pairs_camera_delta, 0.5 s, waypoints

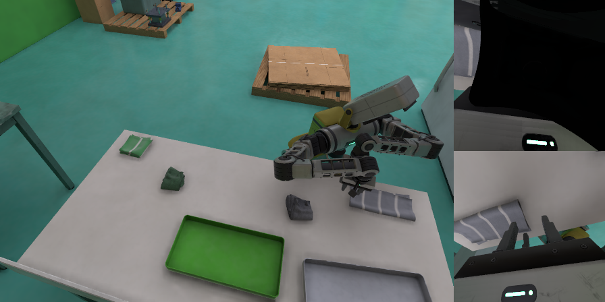R 529 165 1097, 12 53 84, -92 -26 29, 50. L 540 135 1144, -5 81 58, -93 -25 28, 50. Base. Camera 1822, 0 -68 -74

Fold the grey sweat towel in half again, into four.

R: position x=-2 y=+0 z=+0 rotation rx=-0.2 ry=-0.2 rz=-0.3 | L: position x=-1 y=+0 z=+0 rotation rx=+0.0 ry=+0.0 rz=-0.1 | base forward=+0 left=+0 turn_left=+4.6
